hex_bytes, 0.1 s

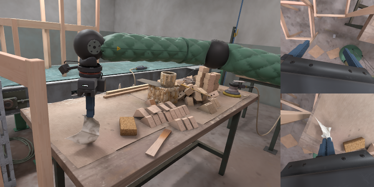R -138 253 544, 1 100 1, -2 -1 100, 3. L -245 175 177, 0 100 0, 71 0 70, 110. Camera 1125, 3 31 95, 100 -8 0

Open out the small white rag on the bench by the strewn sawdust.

8007FF800800800800F277FF7FF800800800800000
